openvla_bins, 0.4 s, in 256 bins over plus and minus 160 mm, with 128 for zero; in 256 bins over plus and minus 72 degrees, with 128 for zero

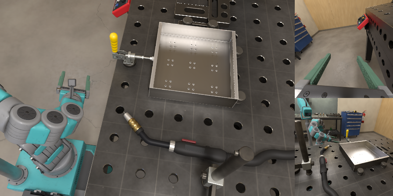R -272 -81 952, -13 -62 77, 95 15 28, 80. Camera 1619, 3 -48 -88

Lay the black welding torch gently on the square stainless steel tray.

128 120 112 128 128 128 255
